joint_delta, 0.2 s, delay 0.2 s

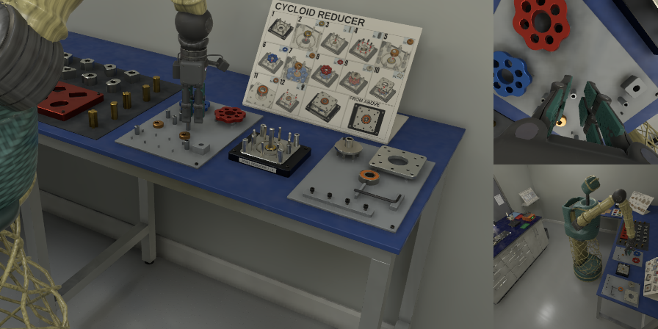R joints 136 -15 14 114 2 -20 69, 629 -11 49, 0 0 -100, -76 -65 0, 24. Torso joints 706. Base. Camera -329 -1062 722, 64 58 -50, 69 -72 5

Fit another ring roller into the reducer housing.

R488499496497500509498500
